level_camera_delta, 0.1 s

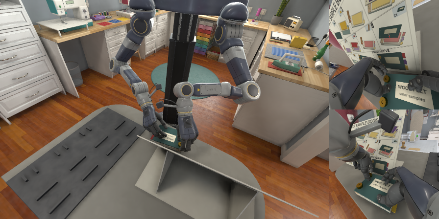R 39 555 440, 68 70 -23, -19 -13 -97, 40, tips 15 20 124, 24 77 125, 6 74 125, -10 40 66, -21 39 59. L 113 555 373, 0 100 0, -25 0 97, 34, tips 15 -22 124, 24 -71 126, 6 -71 125, -10 -41 65, -22 -39 59. Base. Camera 597, 5 69 73, 100 -7 0

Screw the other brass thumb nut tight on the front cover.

R499514500503500502519t491487499i500500500m498513503r500500500l500500500 L500501499500501500500t500500500i500501500m500501500r500501501l501500501 B500500500
